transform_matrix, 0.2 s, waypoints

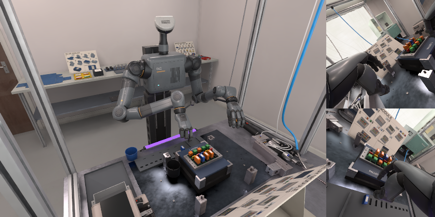R 500 -65 126, 2 0 -100, 99 -16 2, 19, tips 16 21 124, 26 71 125, 6 44 75, -13 41 66. L 549 205 163, 42 -20 -88, -81 35 -47, 55, tips 17 -11 124, 27 -82 125, 6 -83 125, -16 -84 121. Base. Camera 1126 -445 692, -82 33 -47, 38 92 -3
right matrix: 0.156 0.988 0.017 0.500 0.988 -0.156 0.000 -0.065 0.003 0.017 -1.000 0.126; gripper: 0.019; thumb: 0.016 0.021 0.124; index: 0.026 0.071 0.125; middle: 0.006 0.044 0.075; ring: -0.013 0.041 0.066
left matrix: -0.403 -0.812 0.422 0.549 -0.915 0.348 -0.204 0.205 0.019 -0.468 -0.883 0.163; gripper: 0.055; thumb: 0.017 -0.011 0.124; index: 0.027 -0.082 0.125; middle: 0.006 -0.083 0.125; ring: -0.016 -0.084 0.121
base: 0.000 0.000 0.000

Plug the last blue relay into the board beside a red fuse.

right matrix: 0.148 0.989 0.005 0.472 0.989 -0.148 0.001 -0.074 0.002 0.005 -1.000 0.068; thumb: 0.016 0.023 0.123; index: 0.025 0.071 0.125; ring: -0.013 0.041 0.067
left matrix: -0.410 -0.813 0.414 0.549 -0.912 0.358 -0.200 0.204 0.014 -0.459 -0.888 0.162; index: 0.027 -0.083 0.125
